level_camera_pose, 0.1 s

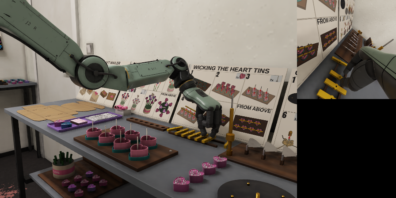R 213 287 877, 4 100 -5, 70 -6 -71, 4, tips 19 39 149, 21 73 151, 8 53 89, -13 49 80. Base. Camera 329, 0 19 98, 100 0 0
R553572469504600495570494429004t500500500i500500500m500500500r500500500 B500500500

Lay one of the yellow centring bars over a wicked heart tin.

R553573469504600495570494429005
